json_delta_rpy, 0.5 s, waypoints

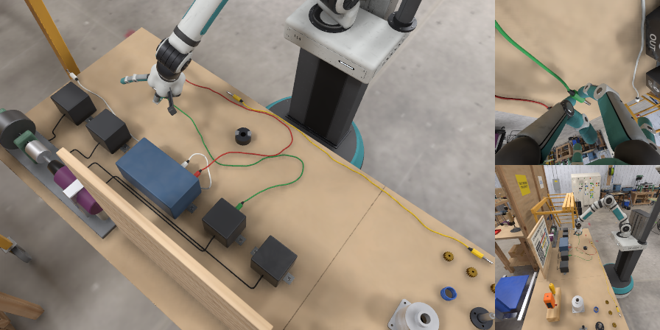R 575 -261 63, -2 -40 -92, -4 -91 40, 158, tips 0 28 98, 14 -4 146, 69 95 129, -69 95 130, -11 -2 145. Base. Camera 1014 408 1008, -38 -29 -88, -63 78 1

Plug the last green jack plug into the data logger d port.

{"arm": {"position": {"x": 5.6, "y": 17.9, "z": 1.0}, "rotation": {"roll": 0.5, "pitch": 0.0, "yaw": 11.5}, "thumb": {"thumb_x": 0.0, "thumb_y": -0.1, "thumb_z": 0.0}, "index": {"index_x": -7.4, "index_y": 0.2, "index_z": -3.6}, "middle": {"middle_x": 0.2, "middle_y": 0.2, "middle_z": -0.2}, "ring": {"ring_x": 0.0, "ring_y": -0.8, "ring_z": -0.1}, "little": {"little_x": 8.7, "little_y": 0.6, "little_z": -4.5}}, "base": {"forward": -0.1, "left": 0.5, "turn_left": 0.0}}
